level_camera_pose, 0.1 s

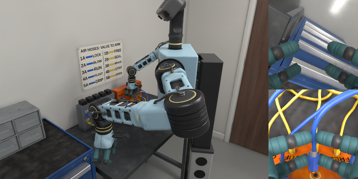R -24 620 1373, 3 100 -2, -59 0 -80, 1, tips 19 -8 109, 19 10 108, -19 12 107, -19 -12 108. L -115 519 577, 0 100 0, -16 0 -99, 33, tips 19 25 110, 19 -25 110, -19 -25 110, -19 25 109. Base. Camera 1549, -1 37 93, 100 2 0
R494655593503600498441500420001t500500500i500500500m500500500r500500500 L471630394500600500484500401033t500500500i500500500m500500500r500500500 B500500500

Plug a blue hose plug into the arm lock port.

R493657593502600498441500419000t500512490i500483486m500484487r500516486 L471630394500600501484501401034
